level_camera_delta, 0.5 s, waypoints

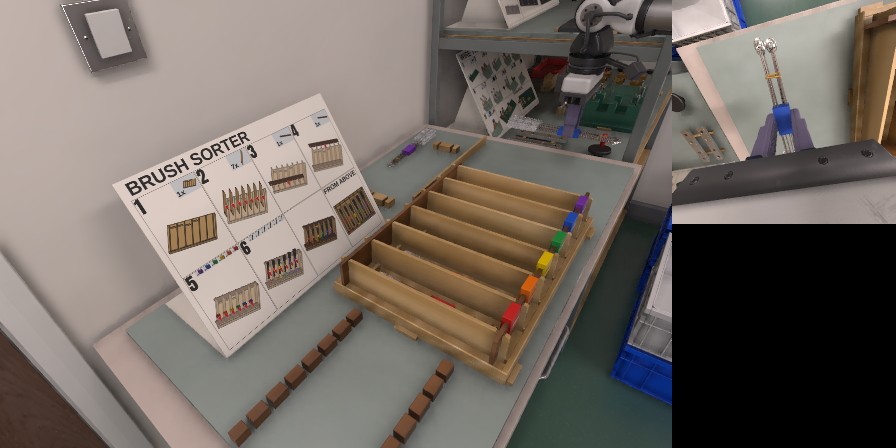R 468 366 795, 1 100 1, -65 1 -76, 20. Base. Camera 1308, -6 58 81, 99 10 0

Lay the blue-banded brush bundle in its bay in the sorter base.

R358501361500501501480 B500500500
